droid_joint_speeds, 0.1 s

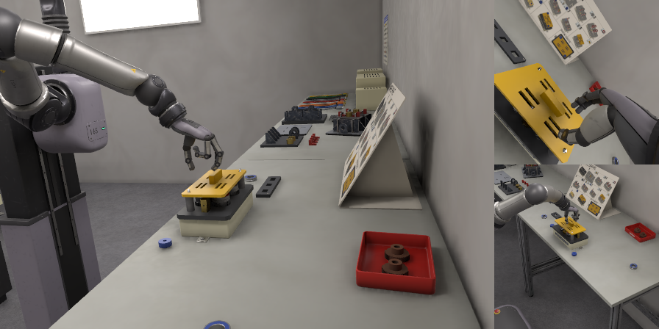R joints 146 45 28 120 -104 -39 69, 501 -154 148, 0 0 -100, 100 9 0, 41, tips 12 13 105, 20 66 106, 5 66 105, -8 34 55. Torso joints 778. Base. Camera 856 -994 380, -28 93 -25, 96 27 -8

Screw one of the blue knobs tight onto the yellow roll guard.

[0.57, 0.99, -0.70, 0.04, 0.29, 0.04, -1.67, 0.49, 0.000, 0.000, 0.000, 0.000, 0.000, 0.000, 0.000, 0.000, 0.000, 0.000, 0.000, 0.000, -0.001, 0.000, 0.000, 0.00]
